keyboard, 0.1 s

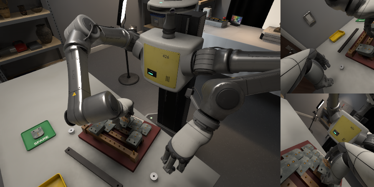R -87 501 432, 2 100 6, 37 -7 93, 52, tips 13 17 134, 26 86 136, 7 86 135, -11 45 62. L 93 462 240, 0 100 0, 79 0 61, 35, tips 14 -25 134, 25 -76 135, 7 -77 135, -11 -43 71. Base. Camera 589, -2 64 77, 100 4 0

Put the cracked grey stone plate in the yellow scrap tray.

R> a3 r1 s1 q4 x15
